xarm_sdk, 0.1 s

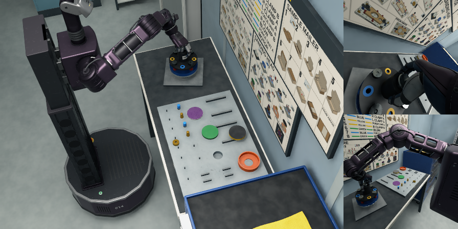R 516 80 151, 1 0 -100, 54 -84 0, 55, tips 12 4 104, 20 72 105, 5 72 105, -8 35 48, -18 35 42. Base. Camera 129 -1400 1577, 12 61 -78, 96 -28 -7
arm.set_servo_cartesian([516.1, 80.0, 151.5, 179.9, -0.3, 32.5])
arm.set_gripper_position(585)
arm.move_thumb(12.0, 4.1, 104.5)
arm.move_index(20.2, 72.3, 105.3)
arm.move_middle(4.7, 72.0, 105.4)
arm.move_ring(-7.8, 34.8, 47.6)
arm.move_little(-18.3, 35.1, 42.5)
base.move(0.0, 0.0, 0.0)

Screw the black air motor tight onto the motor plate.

arm.set_servo_cartesian([515.8, 79.9, 151.5, 179.9, -0.3, 32.6])
arm.set_gripper_position(650)
arm.move_thumb(13.0, 2.1, 104.5)
arm.move_index(20.2, 75.6, 105.2)
arm.move_middle(4.7, 76.4, 105.4)
arm.move_ring(-7.8, 33.9, 52.2)
arm.move_little(-18.3, 33.4, 46.3)
